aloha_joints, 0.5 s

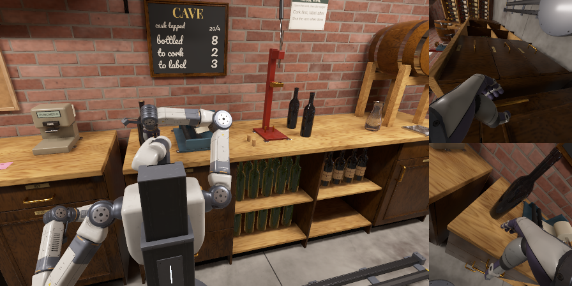R joints 141 14 -81 101 -74 99 -90, 364 42 1007, 0 0 -100, 100 0 0, 96, tips 15 -12 123, 21 106 124, 4 106 125, -13 107 122, -28 104 102. L joints -35 34 52 139 99 -78 -98, 331 338 662, 71 -3 -70, -1 100 -5, 43, tips 15 -18 124, 21 -76 125, 4 -76 125, -12 -77 122, -27 -78 110. Torso joints 380. Base. Camera -723 4 1480, 89 -24 -39, -25 -97 1
[-0.605, 0.589, 0.906, 2.422, 1.725, -1.368, -1.704, 0.45, 0.015, -0.018, 0.124, 0.021, -0.076, 0.125, 0.004, -0.076, 0.125, -0.012, -0.077, 0.122, -0.027, -0.078, 0.110, 2.464, 0.241, -1.410, 1.762, -1.289, 1.736, -1.578, 1.00, 0.015, -0.012, 0.123, 0.021, 0.106, 0.124, 0.004, 0.106, 0.125, -0.013, 0.107, 0.122, -0.028, 0.104, 0.102, 0.380, 0.000, 0.000, 0.000]

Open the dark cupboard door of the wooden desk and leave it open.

[-0.498, 0.632, 0.655, 2.307, 1.601, -1.277, -1.838, 0.45, 0.015, -0.018, 0.125, 0.021, -0.076, 0.125, 0.004, -0.076, 0.125, -0.012, -0.077, 0.122, -0.027, -0.079, 0.109, 2.464, 0.242, -1.410, 1.763, -1.289, 1.736, -1.577, 1.00, 0.015, -0.012, 0.123, 0.021, 0.106, 0.124, 0.004, 0.106, 0.125, -0.013, 0.107, 0.122, -0.028, 0.104, 0.102, 0.380, 0.000, 0.000, 0.000]
